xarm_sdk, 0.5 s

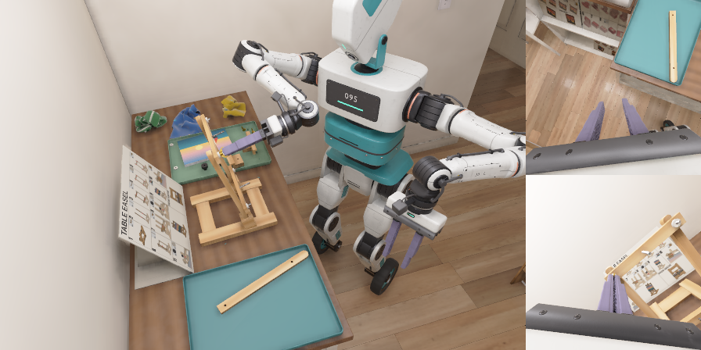R 588 -126 368, 85 -48 -23, -46 -46 -76, 3. L 490 381 208, 26 -1 -97, -4 -100 0, 42. Base. Camera 1070 554 1042, -48 -54 -69, -69 72 -9
right.set_servo_cartesian([587.9, -125.9, 368.4, -106.7, -37.8, -108.9])
right.set_gripper_position(18)
left.set_servo_cartesian([490.1, 380.6, 208.4, -179.8, -15.0, -2.4])
left.set_gripper_position(278)
base.move(0.0, 0.0, 0.0)

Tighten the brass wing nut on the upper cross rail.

right.set_servo_cartesian([587.5, -126.1, 368.4, -106.7, -37.9, -109.0])
right.set_gripper_position(268)
left.set_servo_cartesian([489.9, 380.7, 208.3, -179.8, -15.0, -2.5])
